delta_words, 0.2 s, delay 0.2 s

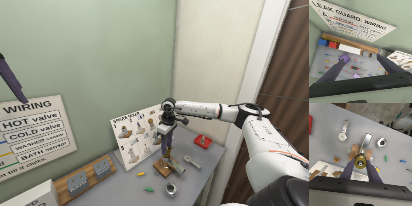R 67 429 451, 0 100 0, -59 0 -81, 44. L -398 97 212, -16 95 27, 42 -19 89, 128. Base. Camera 555, 0 33 94, 100 0 0

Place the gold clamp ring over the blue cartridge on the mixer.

R left 1 down 2 cw 1 close 9 L right 0 B500500500
